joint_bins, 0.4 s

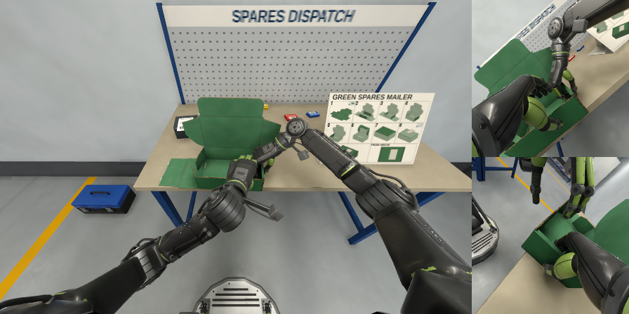R joints 60 29 -55 74 94 -82 -63, 512 -103 33, -1 4 -100, -14 99 4, 10, tips 15 35 125, 21 62 125, 4 57 126, -13 58 122, -27 61 109. L joints 27 7 -56 128 -19 -87 40, 429 -46 110, 48 -13 -87, -83 24 -50, 65, tips 15 -7 125, 21 -87 125, 4 -87 125, -12 -88 122, -27 -90 109. Torso joints 441. Base. Head 0 45. Camera 104 -2 532, 70 0 -71, 0 -100 0

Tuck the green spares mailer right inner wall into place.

124 132 128 141 128 129 132 0 131 153 115 128 114 122 129 121 124 128 126 128 128 124 128 157 172 173 138 246 121 95 212 128 128 128 128 128 128 128 128 128 128 128 128 128 127 127 128 128 128 128 128 128
